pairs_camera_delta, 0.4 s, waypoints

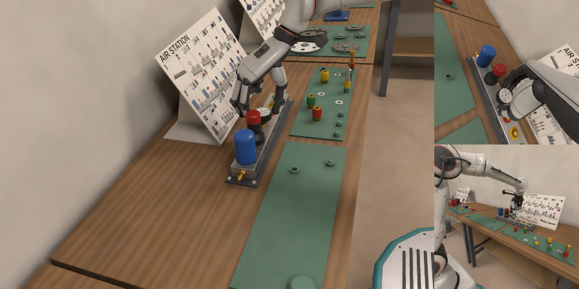R 124 -90 985, 13 79 60, -95 27 -14, 53, tips 21 29 177, 33 103 178, 9 103 178, -14 57 94, -30 56 84. Base. Camera 598, -13 -80 -58

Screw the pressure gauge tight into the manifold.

position x=-1 y=+0 z=+1 rotation rx=-3.1 ry=-13.3 rz=-9.8 grip=-23 thumb thumb_x=+0 thumb_y=+6 thumb_z=+0 index index_x=+0 index_y=-7 index_z=+0 middle middle_x=+0 middle_y=-6 middle_z=+0 little little_x=+0 little_y=+0 little_z=+0 | base forward=+0 left=+0 turn_left=+0.0
